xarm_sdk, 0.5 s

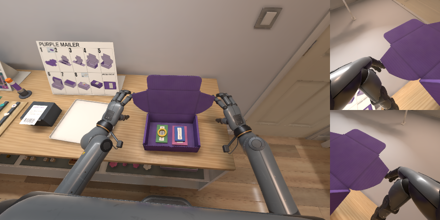R 533 -206 954, 76 31 -58, 54 22 82, 96, tips 17 -13 122, 29 106 123, 6 107 125, -18 107 121. L 520 207 953, 78 -25 -57, -54 18 -82, 96, tips 17 13 122, 29 -106 123, 6 -107 125, -18 -107 121. Base. Camera 123 5 1479, 59 5 -81, 8 -100 0
right.set_servo_cartesian([533.0, -206.1, 954.4, 125.3, 0.0, 112.2])
right.set_gripper_position(850)
right.move_thumb(17.2, -13.3, 121.8)
right.move_index(29.1, 106.3, 123.4)
right.move_middle(5.6, 107.4, 124.5)
right.move_ring(-18.0, 107.0, 121.1)
left.set_servo_cartesian([520.2, 207.1, 953.0, -125.0, 0.1, -108.1])
left.set_gripper_position(850)
left.move_thumb(16.7, 12.6, 121.8)
left.move_index(29.0, -105.7, 123.4)
left.move_middle(5.6, -107.2, 124.7)
left.move_ring(-18.0, -107.4, 121.4)
base.move(0.0, 0.0, 0.0)

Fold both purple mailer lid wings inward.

right.set_servo_cartesian([509.2, -195.1, 955.3, 125.3, -0.1, 111.9])
right.move_thumb(17.3, -13.3, 121.8)
right.move_index(29.0, 106.4, 123.4)
right.move_middle(5.6, 107.4, 124.4)
right.move_ring(-18.0, 106.8, 120.7)
left.set_servo_cartesian([495.5, 194.4, 955.1, -124.9, -0.2, -108.3])
left.move_thumb(16.9, 13.4, 121.7)
left.move_index(29.3, -106.1, 124.0)
left.move_middle(5.6, -107.4, 124.7)
left.move_ring(-18.5, -107.4, 121.5)
